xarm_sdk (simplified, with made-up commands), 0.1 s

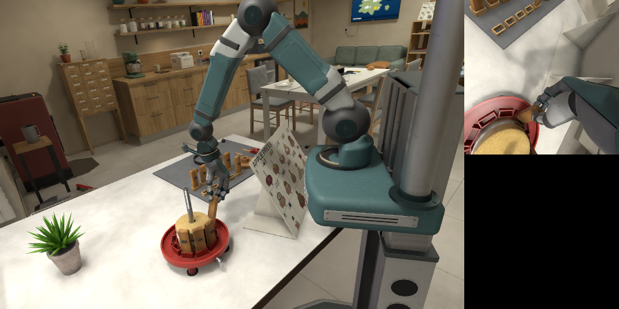R 449 -7 143, 14 52 -84, -55 -66 -50, 8, tips 15 36 124, 24 59 125, 7 59 126. Base. Camera 153 719 656, 26 -87 -42, -96 -25 -9
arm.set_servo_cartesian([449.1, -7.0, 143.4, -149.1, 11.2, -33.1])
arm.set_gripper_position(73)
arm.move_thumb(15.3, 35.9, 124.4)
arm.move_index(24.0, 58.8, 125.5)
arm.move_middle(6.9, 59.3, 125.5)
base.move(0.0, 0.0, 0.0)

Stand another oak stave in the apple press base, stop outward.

arm.set_servo_cartesian([451.3, -6.5, 140.9, -149.2, 11.2, -33.2])
arm.set_gripper_position(0)
arm.move_thumb(16.1, 43.5, 122.3)
arm.move_index(23.2, 53.6, 123.4)
arm.move_middle(6.4, 54.9, 123.0)
